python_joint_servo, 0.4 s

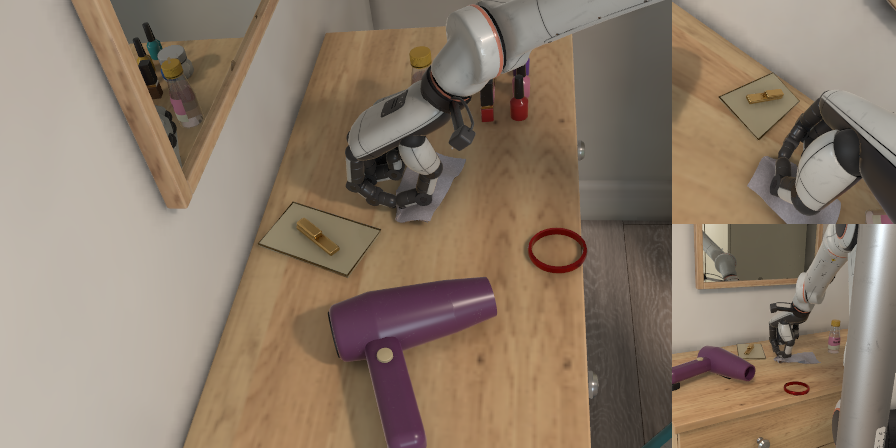R joints 22 13 109 19 29 -46, 648 -172 909, 0 0 -100, 100 -8 0, 0, tips 25 55 155, 27 72 156, 9 64 89, -14 61 80, -31 59 73. Torso joints 427. Camera 456 592 1664, 25 -67 -70, -97 -18 -17
arm.servo_j([0.386, 0.227, 1.897, 0.332, 0.499, -0.796])
arm.gripper.move(0.000)
arm.move_thumb(0.025, 0.055, 0.155)
arm.move_index(0.027, 0.072, 0.156)
arm.move_middle(0.009, 0.064, 0.089)
arm.move_ring(-0.014, 0.061, 0.080)
arm.move_little(-0.031, 0.059, 0.073)
torso.move(0.427)

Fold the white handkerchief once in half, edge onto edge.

arm.servo_j([0.386, 0.225, 1.897, 0.331, 0.501, -0.797])
arm.gripper.move(0.011)
arm.move_thumb(0.025, 0.044, 0.155)
arm.move_index(0.025, 0.090, 0.156)
arm.move_middle(0.008, 0.062, 0.104)
arm.move_ring(-0.014, 0.057, 0.093)
arm.move_little(-0.030, 0.056, 0.080)
